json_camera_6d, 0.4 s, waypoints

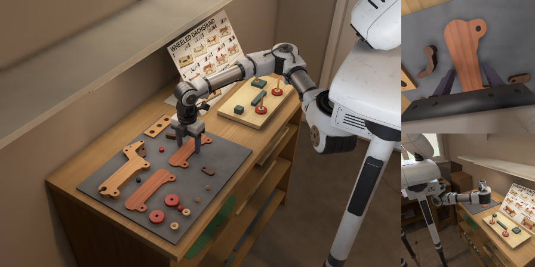R -43 46 1400, 1 77 64, 84 34 -43, 66. Base. Camera 956, -1 -77 -64
{"arm": {"position": [-0.043, 0.046, 1.400], "rotation": [0.549, -0.540, 0.638, 0.835, 0.342, -0.430], "gripper": 0.066}, "base": [0.000, 0.000, 0.000]}

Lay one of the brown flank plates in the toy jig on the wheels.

{"arm": {"position": [-0.043, 0.049, 1.402], "rotation": [0.550, -0.539, 0.638, 0.835, 0.343, -0.430], "gripper": 0.041}, "base": [0.000, 0.000, 0.000]}
